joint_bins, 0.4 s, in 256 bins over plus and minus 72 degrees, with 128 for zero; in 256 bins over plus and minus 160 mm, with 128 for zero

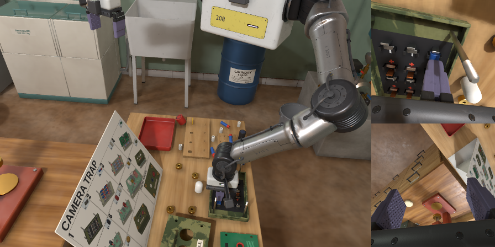R joints 69 59 -48 124 94 -115 62, 410 -299 472, 0 0 -100, 0 100 0, 94. L joints 71 29 -124 89 68 -48 -80, 449 177 35, 0 0 -100, 44 -90 0, 0. Torso joints 505. Base. Camera 1013 372 803, -67 -40 -63, -55 84 4

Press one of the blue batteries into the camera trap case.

128 128 128 128 128 128 128 255 130 129 128 130 128 127 128 0 128 128 128 128
